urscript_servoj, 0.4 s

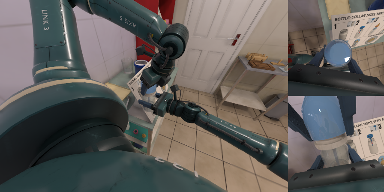R joints 77 -8 -101 79 3 18 -108, 309 324 219, -28 95 -12, 96 29 3, 63. L joints -18 135 33 135 -68 85 152, 313 297 289, 5 39 -92, 100 1 6, 68. Torso joints 404. Base. Head 50 42. Camera 83 64 538, 48 57 -67, 77 -64 0
servoj([1.3410, -0.1359, -1.7661, 1.3833, 0.0531, 0.3062, -1.8937]) # right
rq_move(108) # right
servoj([-0.3193, 2.3508, 0.5747, 2.3540, -1.1955, 1.4843, 2.6566]) # left
rq_move(98) # left
set_torso([0.404])
set_base([0.000, 0.000, 0.0000])
set_head([0.8719, 0.7346])

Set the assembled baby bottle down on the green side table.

servoj([1.3415, -0.1358, -1.7660, 1.3842, 0.0532, 0.3059, -1.8935]) # right
rq_move(130) # right
servoj([-0.3360, 2.3541, 0.5648, 2.3643, -1.2152, 1.4648, 2.6728]) # left
rq_move(116) # left
